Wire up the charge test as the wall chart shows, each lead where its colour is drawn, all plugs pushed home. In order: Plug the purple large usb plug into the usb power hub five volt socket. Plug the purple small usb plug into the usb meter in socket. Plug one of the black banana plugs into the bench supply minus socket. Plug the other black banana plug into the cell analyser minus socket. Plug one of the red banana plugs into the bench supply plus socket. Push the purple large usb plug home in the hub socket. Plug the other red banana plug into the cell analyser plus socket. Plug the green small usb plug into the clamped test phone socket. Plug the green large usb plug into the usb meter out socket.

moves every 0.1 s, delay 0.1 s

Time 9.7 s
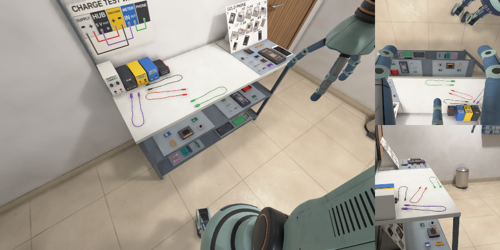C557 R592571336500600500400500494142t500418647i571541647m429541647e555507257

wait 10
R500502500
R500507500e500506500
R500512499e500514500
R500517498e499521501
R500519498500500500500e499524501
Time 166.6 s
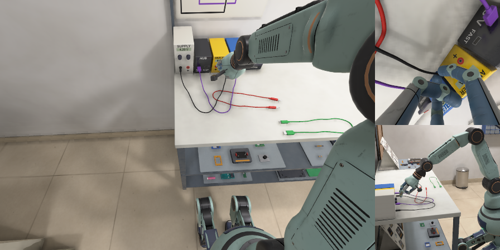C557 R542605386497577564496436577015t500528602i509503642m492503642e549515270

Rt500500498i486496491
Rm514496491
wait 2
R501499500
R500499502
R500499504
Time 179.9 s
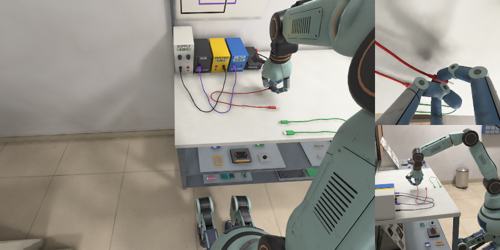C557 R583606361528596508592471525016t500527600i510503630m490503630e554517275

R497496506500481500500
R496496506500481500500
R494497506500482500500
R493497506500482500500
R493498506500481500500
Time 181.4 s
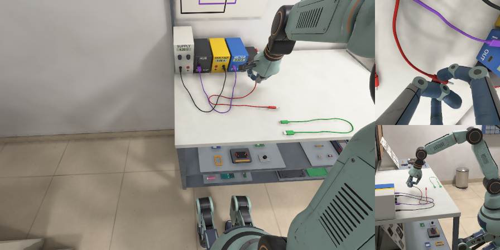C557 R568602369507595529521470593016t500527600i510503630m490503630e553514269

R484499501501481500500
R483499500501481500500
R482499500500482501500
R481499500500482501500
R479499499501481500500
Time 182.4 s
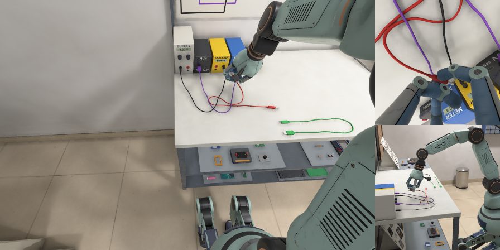C557 R543601368485595528456468584016t500527600i510503630m490503630e550513268

R463500493501483501500
R457502493501486501500
R454502494500494501500
R455501496500503501500
R460501498501510501500
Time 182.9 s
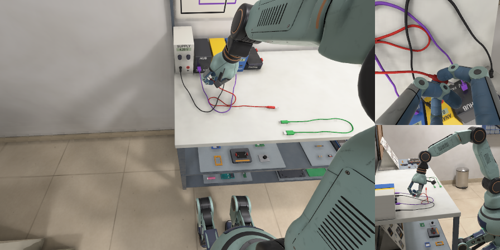C557 R520602364480594526443467575016t500527600i510503630m490503630e547513267

R463501499501516502500
R467502503500518503500
R471503508501518503500
R477505513502518505500
R481507519502518508500
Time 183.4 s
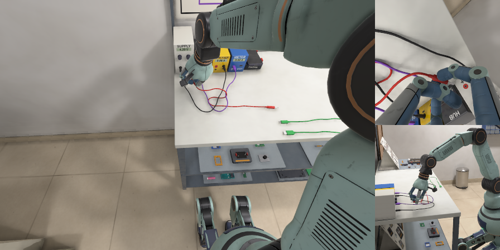C557 R503603368485593534471463589016t500527600i510503630m490503630e542515270

R487508524503515509500
R492509528504512510500
R496508525504510509500
R498506521504508508500
R498504515503506506500
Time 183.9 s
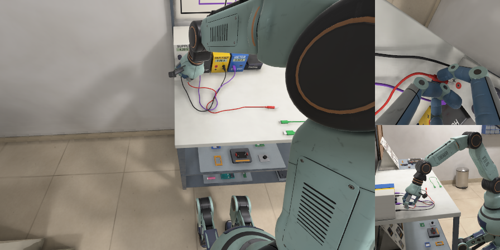C557 R499607381479588543498456590016t500527600i509503630m490503630e539520278

R499503510502504503500
R500502505502502502500
hold
hold
hold
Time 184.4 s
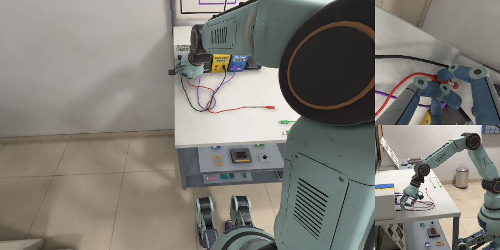C557 R498608384477586546503454589016t500527600i509503630m490503630e539521280

hold
hold
R500500500500500499500
R501500501499499499500
R502500502498497498500
R504500504498495498500
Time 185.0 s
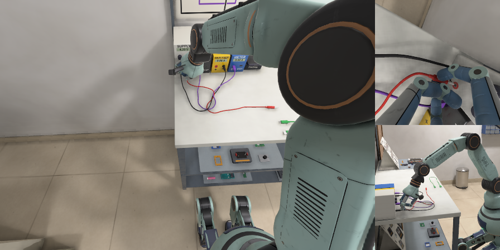C557 R499608384478587544501455589016t500527600i509503630m490503630e539522280

R504501504498494498500
R503501504498495497500
R502501504498497498500
R501501505499498499500
R501502504
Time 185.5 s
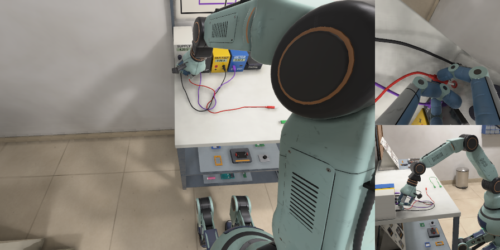C557 R500608386478589539492458590016t500527600i510503630m490502630e539524283

R501502504
R501502504
R501503505499500500500
R500503505
R500503504
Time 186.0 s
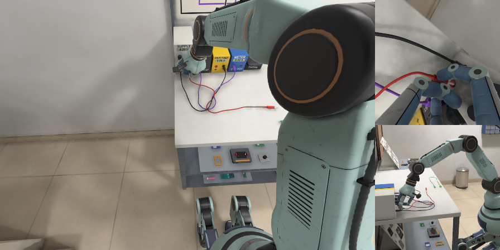C557 R501608388478589539491458590015t500527600i510502629m490502629e539525285

hold
Rt500501501
Rt500501502
hold
R501502499
R501500493
R502500486502501498500
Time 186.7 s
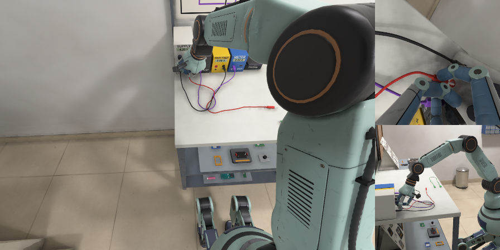C557 R501608387478589539491458590016t500528602i510503629m491503629e539524283

R503501480506503495500
R503504479509504492500
R503507483511503491500
R502510488511502492500
R500510494507501496500
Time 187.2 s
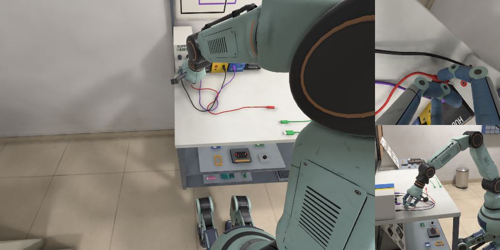C557 R503611378490584553490447584017t500529602i510503629m490503629e539518274

R500509498
R500508500
R500505500501500500500
R500503500
hold
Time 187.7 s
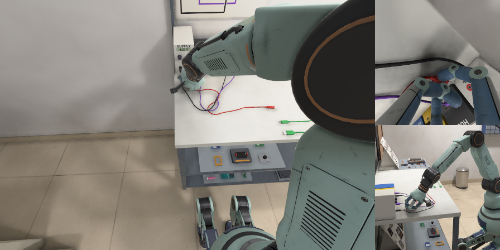C557 R503614378492582557489443581017t500528602i509503629m490503629e539518274

hold
R500503501501500500500
R500504500502500500500
R500505500503501500500
R500506500503501500500
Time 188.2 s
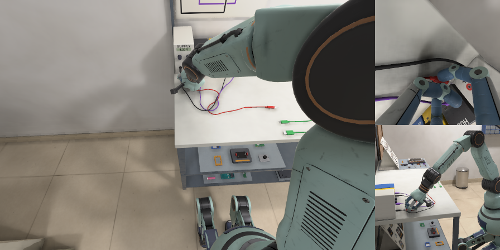C557 R503614378492581559489441580017t500529602i509504629m490504629e539518274

R500505500502500500500
hold
R500505501
hold
R500504501499500500500
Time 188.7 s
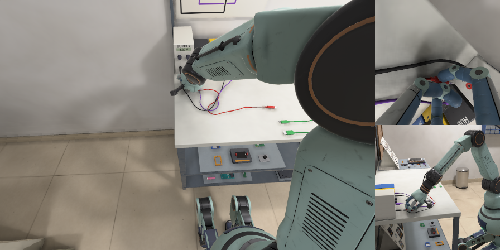C557 R503614378492579561490438578017t500528602i509504629m490504629e539517274

R501501502497500501500
R501496503494499502500
R500489505490498504500
R499485506488498505500
R497488510488497505500
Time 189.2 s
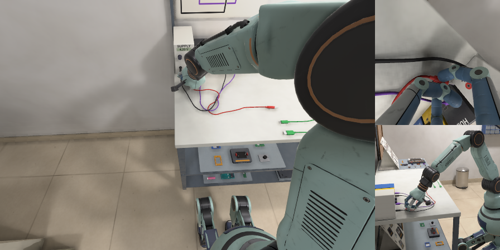C557 R503612378489584553491446583017t500529602i509504629m490504629e539518274

R496493514488497505500
R496497515491498504500
R497500513494498503500
hold
R500500502
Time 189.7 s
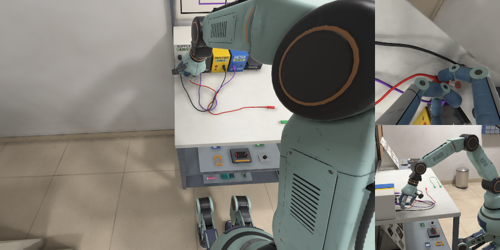C557 R501609385479591536490462592017t500528602i509504629m490504629e539524284

hold
hold
hold
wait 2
R500500500497500499500
R501499500494500498500
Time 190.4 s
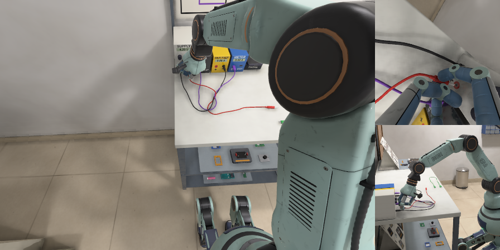C557 R501609385480592535490463592017t500529602i509504629m490504629e538525284

R501499501493500498500
R501499502493501498500
R501500503494501498500
R500501505497500498500
hold
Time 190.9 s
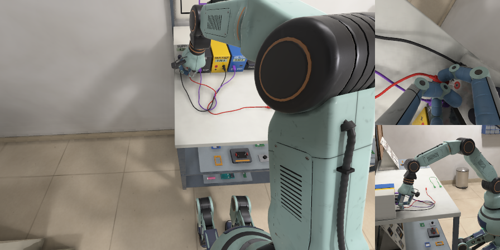C557 R501608386484596525489473596017t500529602i510504629m490504629e537529289

R500501502499500500500
R500501501
hold
hold
R500501502
R499501504
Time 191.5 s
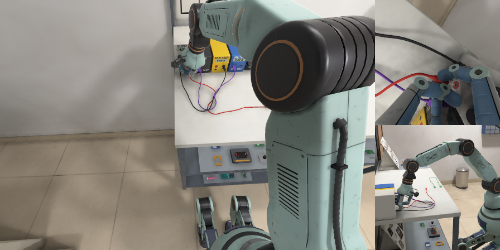C557 R501608386484596524489474596017t500528602i510504629m490504629e536530290

R499501505
R499501505
hold
hold
hold
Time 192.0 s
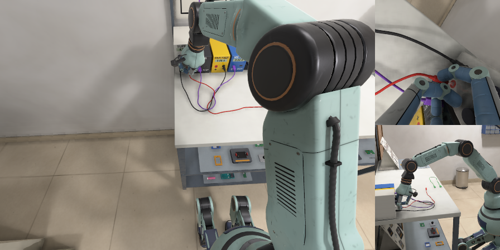C557 R501608388484596524489474596017t500529602i509503629m490503629e536531291

R499501502503501500500
R499501502507501501500
R499501502508502501500
R499501502508502501500
R498500502508502501500
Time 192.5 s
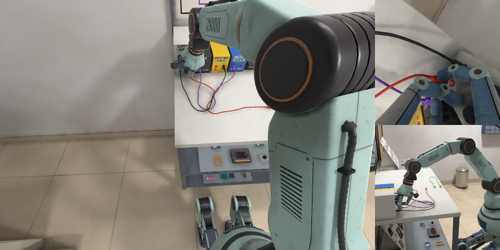C557 R501608388484593533492465593016t500528602i509502629m490502629e537528288

R498500503509502501500
R498499504509502501500
R498499503508502501500
R498499504508502501500
R498499504508502501500
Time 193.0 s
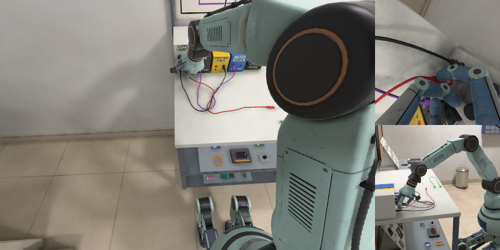C557 R500608390483586549496450587016t500529602i509501628m489501628e538523283

R499499503505501500500
R499499503
R499499503501500500500
hold
hold
R499498503
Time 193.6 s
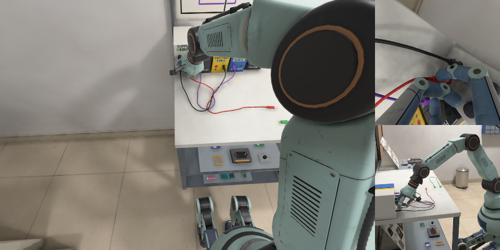C557 R500608390483583553497446584016t500528602i509501628m489500628e538523282

R499497503
R499496503
R499496502
R499496501
hold
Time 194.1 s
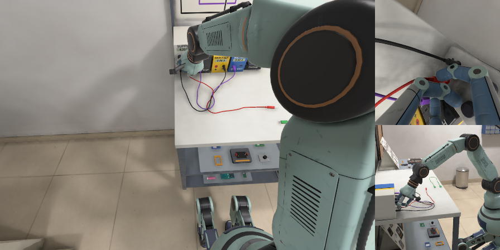C557 R500607390483583553497446584016t500529602i509501629m489500628e538523281

R500497501
hold
hold
R500498500
R500498499
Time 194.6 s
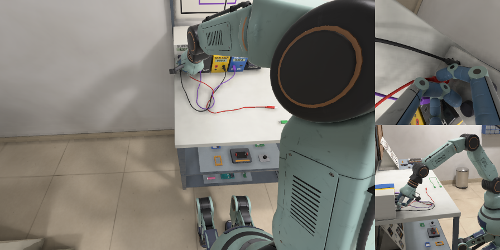C557 R500607390484583553497446584016t500528602i509501629m489501628e538523281

hold
hold
Rt500499498i499500500m495503505
Rt500499499m488509508
Ri499500500m489512508
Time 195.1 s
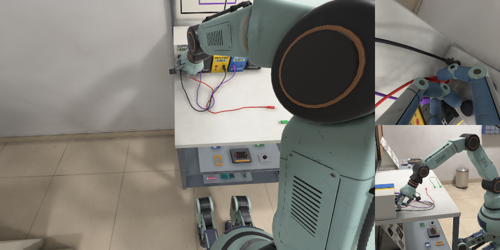C557 R500607390483583553497446584019t500528601i509502630m485503633e538522281

Rt500499496m489514507
Rm495506505
Rt500500497m498505504
Rt500501500m501503504
Rt500500499m502503503
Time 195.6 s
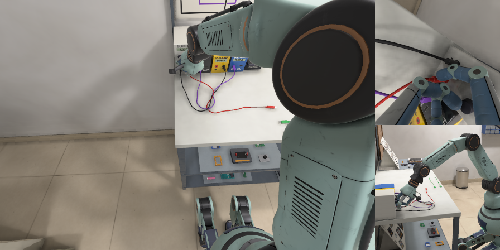C557 R500606390484583553497446584023t500527598i509502630m479509640e538522281

Rt500499497m502503503
Rt500498498m501504503
Rt500499500m499505503
Rt500501502m497506501
Rt500502503m496506499
Rt500502503m495507497
Rt500501503i500500499m495507497
